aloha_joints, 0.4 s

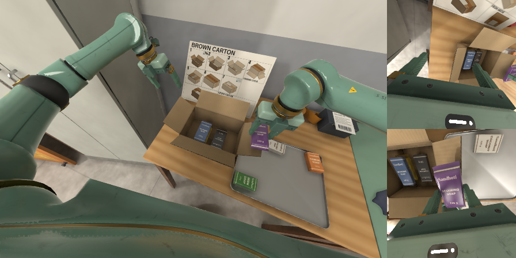R joints 83 41 -81 113 -133 110 36, 429 -149 189, -1 7 -100, -1 -100 -7, 55. L joints 73 44 -57 83 119 -106 -122, 562 239 216, 9 -36 -93, -18 -92 34, 110. Torso joints 339. Base. Camera 135 18 583, 54 14 -83, 25 -97 0
[1.266, 0.765, -0.988, 1.455, 2.075, -1.849, -2.133, 1.00, 1.446, 0.723, -1.411, 1.978, -2.324, 1.919, 0.622, 0.50, 0.339, 0.000, 0.000, 0.000]

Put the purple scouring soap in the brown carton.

[1.265, 0.766, -0.987, 1.456, 2.076, -1.848, -2.133, 1.00, 1.490, 0.388, -1.455, 1.709, -2.388, 1.974, 0.768, 0.37, 0.339, 0.000, 0.000, 0.000]
